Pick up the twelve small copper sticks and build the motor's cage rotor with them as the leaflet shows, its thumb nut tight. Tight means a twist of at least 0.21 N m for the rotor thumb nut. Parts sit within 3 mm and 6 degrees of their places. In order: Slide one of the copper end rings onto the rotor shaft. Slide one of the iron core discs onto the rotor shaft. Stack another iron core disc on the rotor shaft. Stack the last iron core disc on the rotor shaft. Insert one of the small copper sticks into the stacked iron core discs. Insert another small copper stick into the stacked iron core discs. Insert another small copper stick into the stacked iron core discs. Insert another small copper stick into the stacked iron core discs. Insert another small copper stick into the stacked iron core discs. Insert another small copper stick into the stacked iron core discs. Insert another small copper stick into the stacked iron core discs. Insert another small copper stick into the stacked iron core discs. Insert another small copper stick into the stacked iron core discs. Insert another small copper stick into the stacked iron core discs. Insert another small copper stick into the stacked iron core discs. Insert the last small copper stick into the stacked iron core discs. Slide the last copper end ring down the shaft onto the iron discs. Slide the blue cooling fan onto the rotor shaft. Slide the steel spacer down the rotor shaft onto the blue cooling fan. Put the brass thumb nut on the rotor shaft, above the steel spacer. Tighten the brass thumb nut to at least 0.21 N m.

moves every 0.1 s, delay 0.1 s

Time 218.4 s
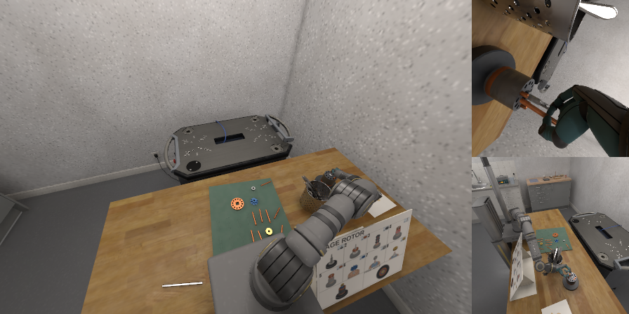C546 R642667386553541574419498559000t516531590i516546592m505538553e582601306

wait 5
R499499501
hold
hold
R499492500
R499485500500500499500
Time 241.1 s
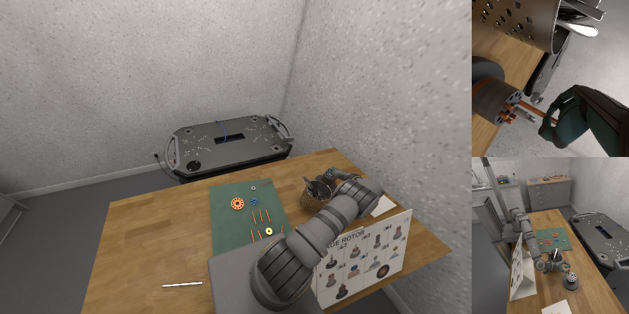C546 R635664386541543581411498546000t516530590i516546592m505537553e583600305

R499509500
hold
hold
hold
hold
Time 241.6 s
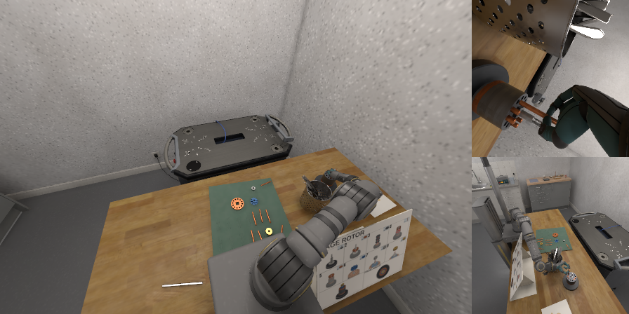C546 R635667386541543581411498546000t516530590i516546592m505537553e583601305

R500500500
R501501500
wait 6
R499501500
R499502500
R499503500
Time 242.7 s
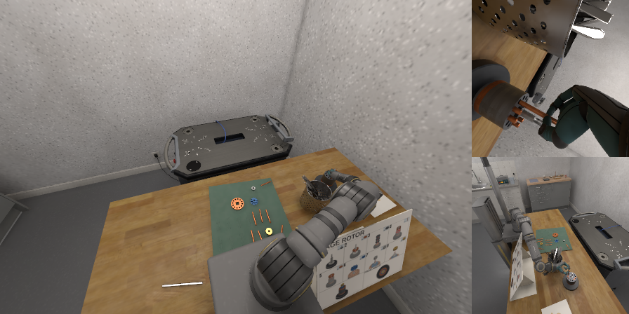C546 R635667385541543581411498546000t516530590i516546592m505537553e583602305

R500503501
hold
hold
hold
R499500500
